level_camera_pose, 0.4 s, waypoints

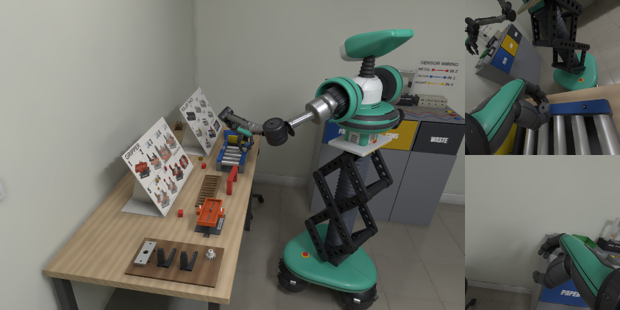R 632 640 2082, -35 79 50, 35 -38 85, 36, tips 15 21 124, 24 73 125, 6 73 125, -10 40 66, -21 39 60. L 86 765 1525, -1 100 1, -96 -1 -27, 17, tips 16 -31 124, 24 -63 125, 6 -64 125, -10 -42 56, -22 -42 51. Base. Camera 1686, 1 47 88, 100 -3 0
R658660770465579550535462585036t500500500i500500500m500500500r500500500l500500500 L522691631499600501404499473017t500500500i500500500m500500500r500500500l500500500 B500500500

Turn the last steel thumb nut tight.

Rt500499500 L522691632500600500400500492002t498482494i498506498m500508497l501501501
